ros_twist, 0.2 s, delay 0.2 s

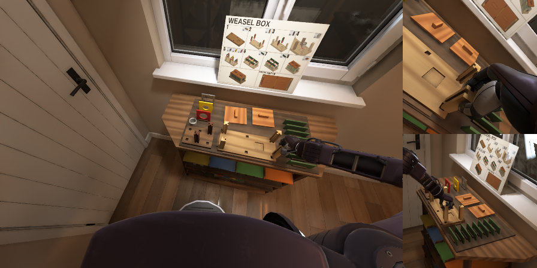R 420 -360 131, 0 0 -100, 99 -17 0, 20, tips 13 21 105, 20 53 106, 5 54 105, -8 34 50, -18 34 45. Base. Head 3 58. Camera 119 0 723, 52 3 -85, 5 -100 0

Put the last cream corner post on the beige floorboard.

twist: {linear: {x: 0.000, y: -0.002, z: -0.004}, angular: {x: 0.00, y: 0.00, z: 0.00}}
gripper: {position: 0.005}
thumb: {thumb_x: 0.000, thumb_y: 0.000, thumb_z: 0.000}
index: {index_x: 0.000, index_y: 0.000, index_z: 0.000}
middle: {middle_x: 0.000, middle_y: 0.000, middle_z: 0.000}
ring: {ring_x: 0.000, ring_y: 0.000, ring_z: 0.000}
little: {little_x: 0.000, little_y: 0.000, little_z: 0.000}
cmd_vel: {linear: {x: 0.000, y: 0.000}, angular: {z: 0.00}}
head: {pan: 0.00, tilt: 0.00}
